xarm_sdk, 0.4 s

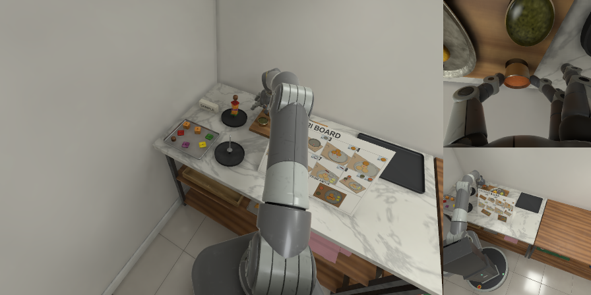R 817 -389 67, 33 -29 -90, 67 75 0, 49, tips 0 -37 176, 30 95 177, 0 35 178, -30 95 176. Base. Camera 14 135 828, 61 -18 -77, -28 -96 0
arm.set_servo_cartesian([817.3, -389.5, 66.6, 179.8, 26.2, 138.2])
arm.set_gripper_position(274)
arm.move_thumb(0.0, -37.5, 175.8)
arm.move_index(30.3, 95.0, 176.5)
arm.move_middle(0.0, 34.8, 177.8)
arm.move_ring(-30.3, 95.0, 175.8)
base.move(0.0, 0.0, 0.0)

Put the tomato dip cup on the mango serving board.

arm.set_servo_cartesian([816.2, -389.9, 54.2, 179.8, 26.2, 138.2])
arm.set_gripper_position(192)
arm.move_thumb(0.0, -29.5, 174.4)
arm.move_index(30.3, 94.9, 176.6)
arm.move_middle(0.0, 23.0, 175.3)
arm.move_ring(-30.3, 94.9, 175.9)
base.move(0.2, 0.0, 0.0)
